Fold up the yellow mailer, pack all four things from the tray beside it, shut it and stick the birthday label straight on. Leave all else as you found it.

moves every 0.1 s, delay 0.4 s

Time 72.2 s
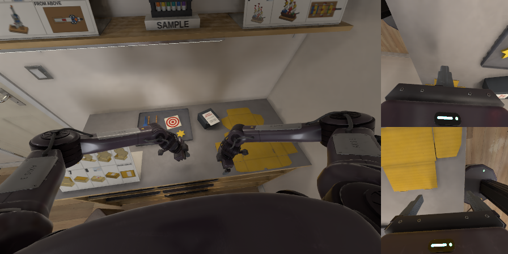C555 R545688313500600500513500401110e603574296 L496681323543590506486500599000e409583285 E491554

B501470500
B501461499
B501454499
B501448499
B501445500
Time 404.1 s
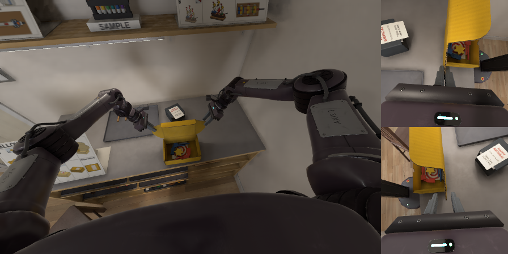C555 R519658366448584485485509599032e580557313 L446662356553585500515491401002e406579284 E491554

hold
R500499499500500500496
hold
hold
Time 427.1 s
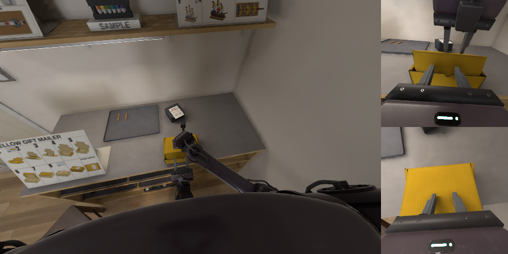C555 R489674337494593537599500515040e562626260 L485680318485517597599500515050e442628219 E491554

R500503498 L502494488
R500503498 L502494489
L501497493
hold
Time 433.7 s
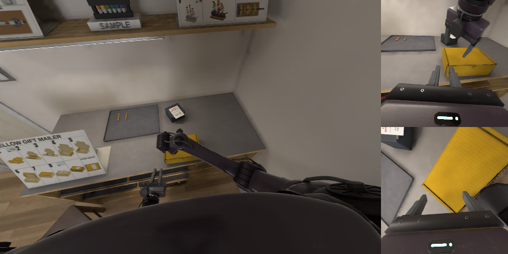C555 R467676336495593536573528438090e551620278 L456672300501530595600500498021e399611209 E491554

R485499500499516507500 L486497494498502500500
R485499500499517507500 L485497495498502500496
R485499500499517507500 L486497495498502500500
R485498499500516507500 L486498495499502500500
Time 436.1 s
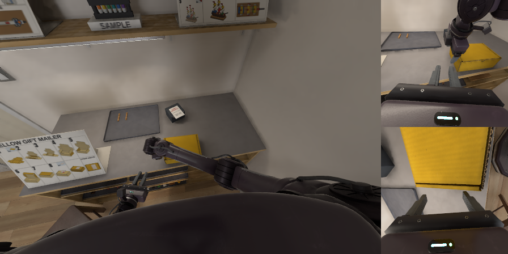C555 R451692336495593537514537408090e533615280 L440670295510538592599500490020e384594209 E491554

R523499504
R526500505
R529501506
R530500506
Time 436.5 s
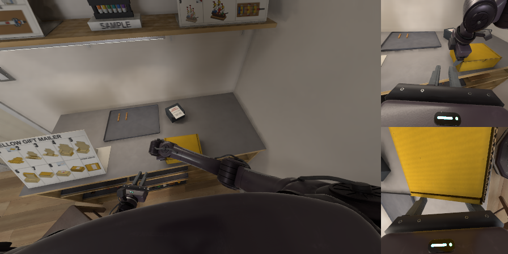C555 R458694338495593537514537408090e539617280 L440670295510537592599500490020e384594209 E491554

R530499506
R530499505500499500500
R529499505
R528500505
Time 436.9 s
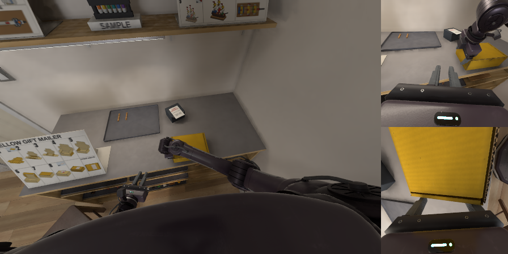C555 R468694340494593537514537408090e547618279 L440670295510538592599500490020e384594209 E491554

R528500506
R529499506
R531499506
R531499506
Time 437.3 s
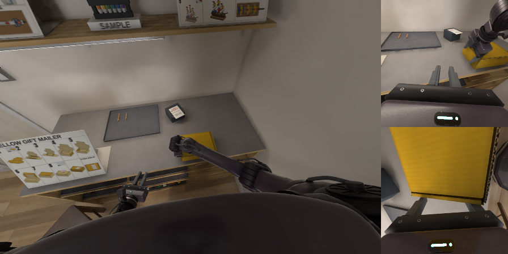C555 R482694343494593537515537408090e559620277 L439670295510537592599500490020e383594209 E491554

R530499506
R530500506500499500500
R530500506
R530500507
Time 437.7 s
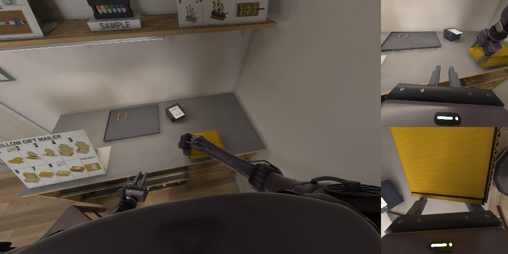C555 R493694346494593537515537408090e566620276 L439670295510538592599500490020e383594209 E491554

R530499507
R531499506
R530499505
R529499505
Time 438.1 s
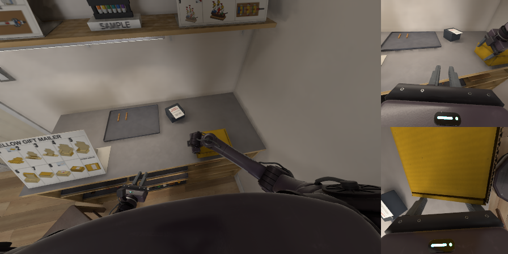C555 R507694349494593537516537409090e576619273 L439670295510538592599500490020e383594209 E491554

R526499505
R520500504
R517501503500499500500
R516500502
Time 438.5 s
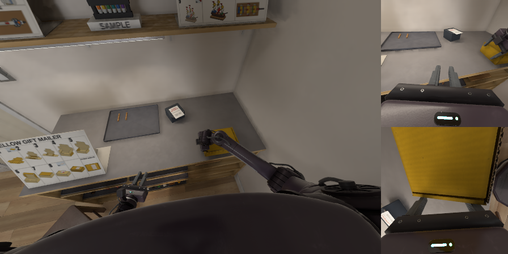C555 R520694352494593537516537409090e582617271 L439670295510538592599500490020e383594209 E491554

R513500502
hold
hold
R500499499
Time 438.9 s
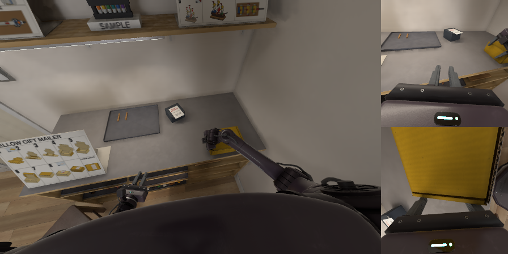C555 R528694354493593536517537409090e586616270 L439670295510538592599500490020e383594209 E491554

hold
R498497499501500500496
R490491499503499501500
R482484499505498501500
R478481498505497501500
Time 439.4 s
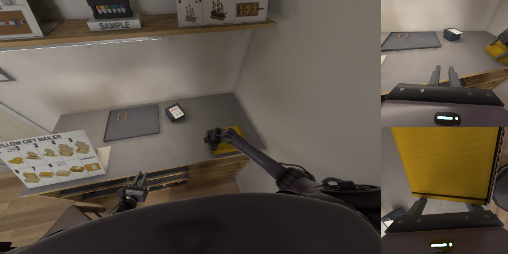C555 R529694354493593536517537409090e587615270 L439670295510538592599500490020e383594209 E491554

R478481499506497502496
R478485501510496504500
R478487504514494506496
R479488503516493506500
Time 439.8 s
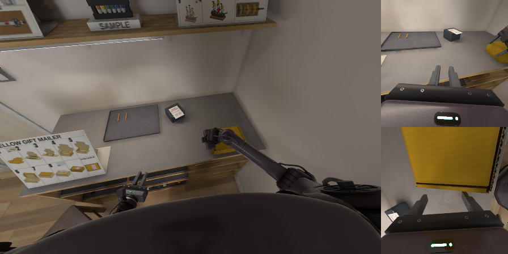C555 R522689354491591542519542411086e587615270 L439670295510538592599500490020e383594209 E491554

R480488503516493507496
R479488503516493507500
R479487503516493507496
R479487503516493507500
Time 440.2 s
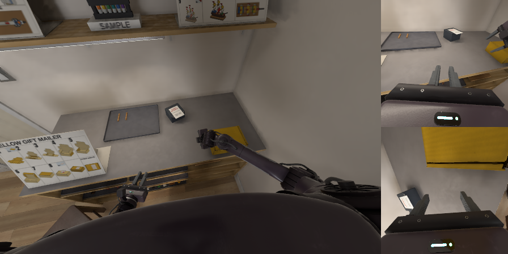C555 R512683355481580556522560423078e591613271 L439670295510538592599500490020e383594209 E491554

R480487503515494507496
R479487503515494507500
R478487502516493507496
R479487501516493506500
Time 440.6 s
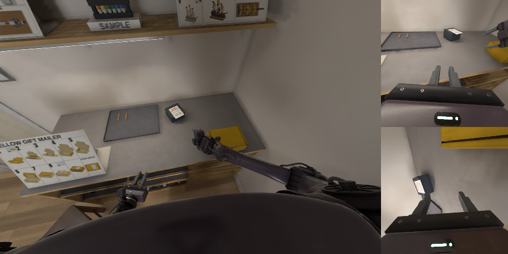C555 R504678357468565569522576439070e592612271 L439670295510538592599500490020e383594209 E491554

R479487500515493506496
R479487500515493507500
R481487500514494507496
R489492499508497504500
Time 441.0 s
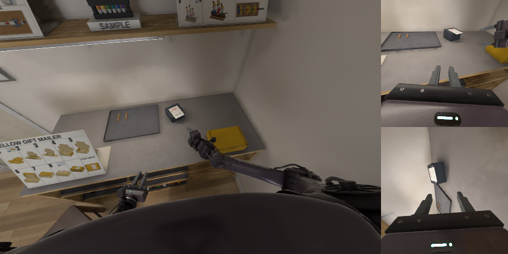C555 R493672359453541579518591463062e588615271 L439670295510538592599500490020e383594209 E491554

R497497499503499501496
hold
R502500499500500500496
hold
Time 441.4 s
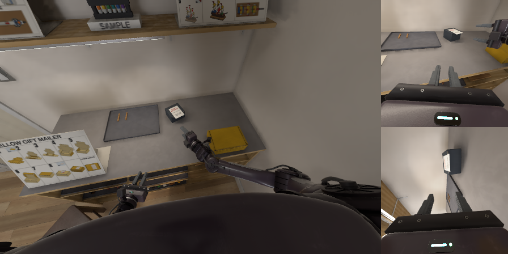C555 R486667359444522580512598482054e584617271 L439670295510538592599500490020e383594209 E491554

R501500499500500500496
hold
R501499499500500500496
hold
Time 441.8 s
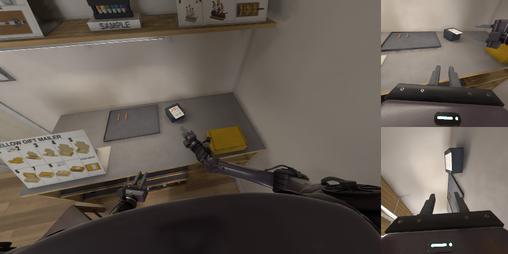C555 R486667359444521580512598483046e583617271 L439670295510538592599500490020e383594209 E491554

R501499499500500500496
hold
R501499499500500500496
hold
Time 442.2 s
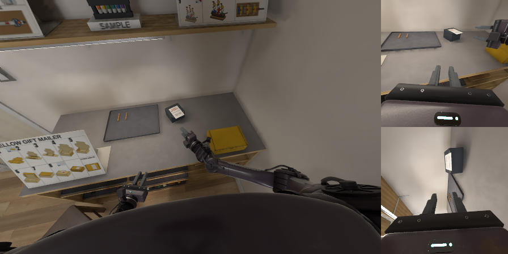C555 R486667359444521580512598483038e583617271 L439670295510538592599500490020e383594209 E491554

R501500499500500500496
B504499500
B514495500
B526490500
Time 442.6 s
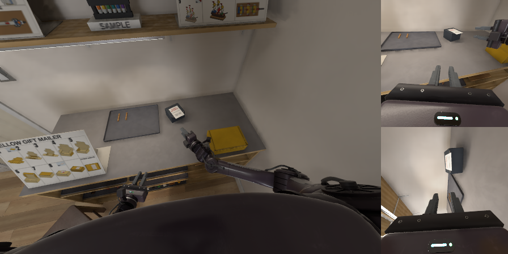C555 R486667359444521580512598483030e583617271 L439670295510538592599500490020e383594209 E491554

B536486499
B542485499
B542485499
B536487500
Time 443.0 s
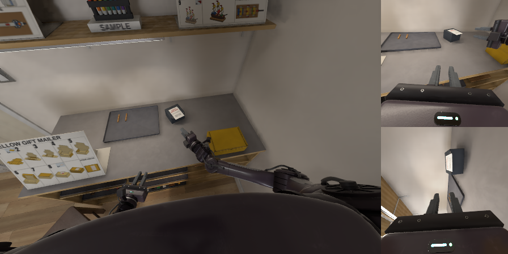C555 R486667360444521580513598483026e584617274 L439670297510537592599500490020e384594212 E491554

B526490500
R500496493 B512495500
hold
hold
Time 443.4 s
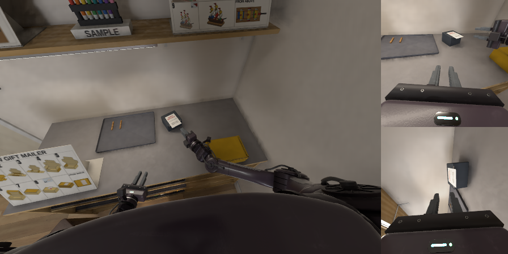C555 R486668358444522580512598482026e583617269 L439670295509538592599500490020e383594207 E491554

hold
hold
hold
hold
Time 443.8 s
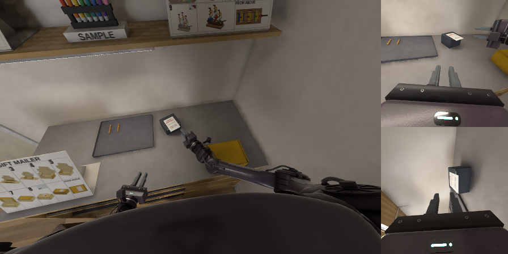C555 R486667358444521580512598483026e583617270 L439670294510537592599500490020e383594208 E491554

hold
hold
hold
hold
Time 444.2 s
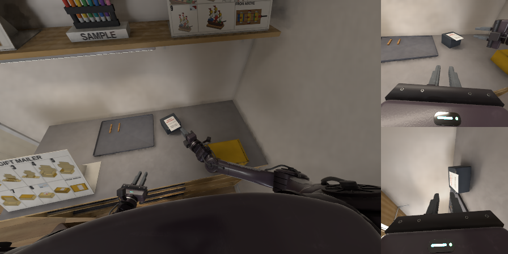C555 R486668359444522580513598483026e583617271 L439670295509538592599500490020e383594209 E491554

R501503500e499503501 L501503500e500504501
R501510500e499511501 L501510500e500511501
R500518499e499518500 L501518500e500518500
R500522499e498521500 L501522499e501522500
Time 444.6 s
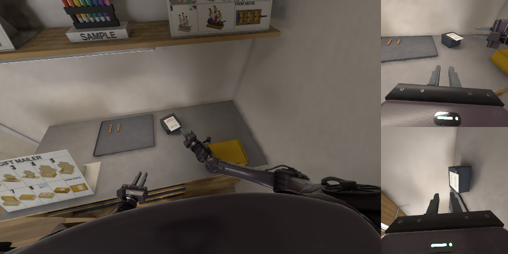C555 R486667359444521580513598483026e583617271 L439670295510537592599500490020e383594209 E491554

R501522499e498521500 L501523499e501522500
R501520499e499520500 L500520499e500521500
R501514499e502518501 L500513499e498516500
Re502510501 L501505499
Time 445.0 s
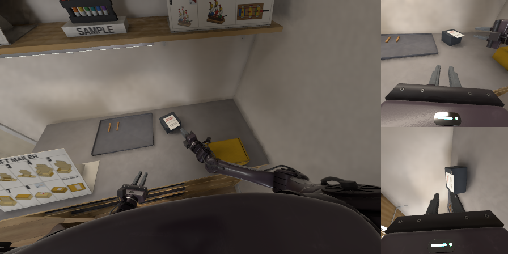C555 R486668359444521580513598483026e583616271 L439671295510538592599500490020e383593209 E491554

hold
hold
hold
hold
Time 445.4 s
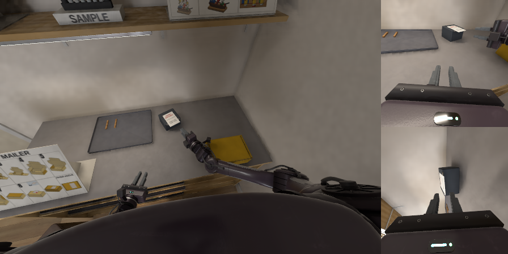C555 R486667359444521580513598483026e583616271 L439670295510537592599500490020e383594209 E491554

R494502507502500502503
R488505515504500503500
R487506518505500504500
R488506518506500504496
R488506517506501503500
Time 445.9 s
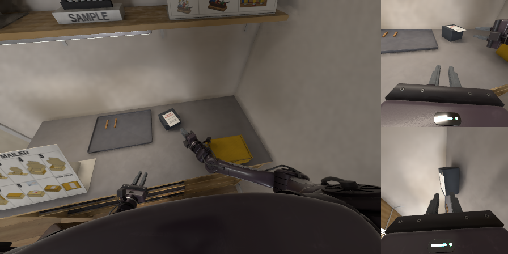C555 R486667359444521580513598483026e583617271 L439670295510538592599500490020e383594209 E491554

R489505516505501503500
R490502514503500502500
R492501511501500501500
R494500511
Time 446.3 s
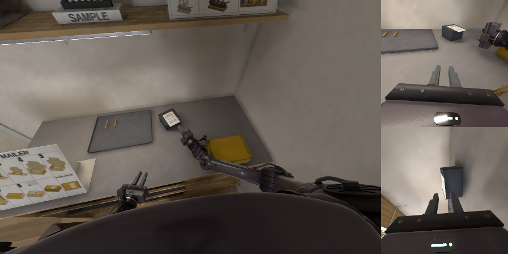C555 R480670366443512581507599490029e572620274 L439670295510538592599500490020e383594209 E491554

R494501510
R493500511501500501500
R493500510
R496500506
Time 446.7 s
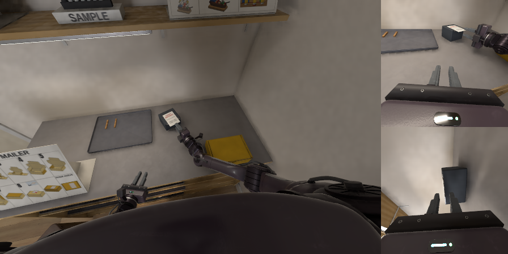C555 R475672373443506582504600495024e558620277 L439670295510538592599500490020e383594209 E491554

hold
hold
hold
R502499499500500500486
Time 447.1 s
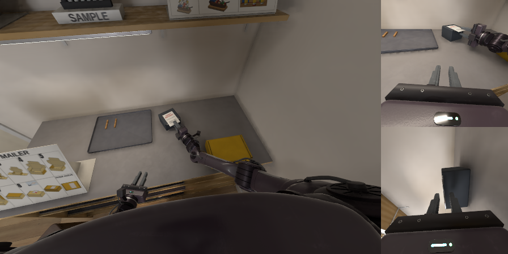C555 R472672378443505582503600496024e552619279 L439670295510538592599500490020e383594209 E491554

R501498499500500500476
hold
hold
hold
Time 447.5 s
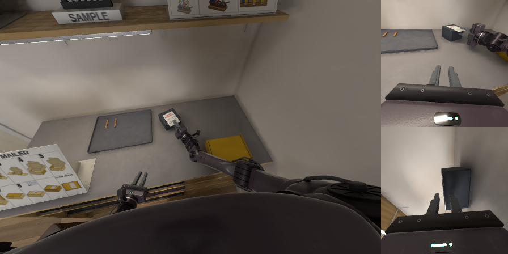C555 R471672378443505582503600496024e551619279 L439670295510538592599500490020e383594209 E491554

R501501499
hold
hold
hold
